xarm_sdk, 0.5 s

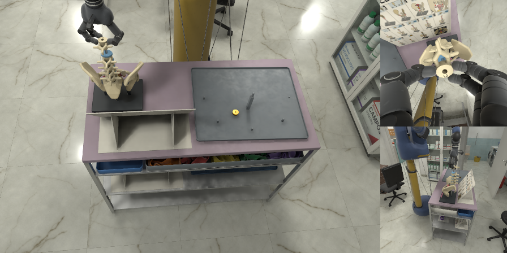R 174 -825 1269, -1 1 -100, -82 -57 1, 27, tips 0 -26 158, 15 26 160, -15 20 160. Base. Camera 1013 -1221 2159, -34 38 -86, 67 74 6
arm.set_servo_cartesian([174.0, -825.1, 1269.1, 179.7, 0.7, -55.4])
arm.set_gripper_position(148)
arm.move_thumb(0.0, -26.1, 158.3)
arm.move_index(15.2, 25.6, 160.2)
arm.move_middle(-15.2, 20.2, 159.7)
base.move(0.0, 0.0, 0.0)

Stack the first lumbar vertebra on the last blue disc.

arm.set_servo_cartesian([175.7, -825.5, 1260.4, 179.2, 0.9, -55.9])
arm.set_gripper_position(66)
arm.move_thumb(0.0, -22.0, 157.1)
arm.move_index(15.2, 19.7, 158.3)
arm.move_middle(-15.2, 17.2, 157.7)
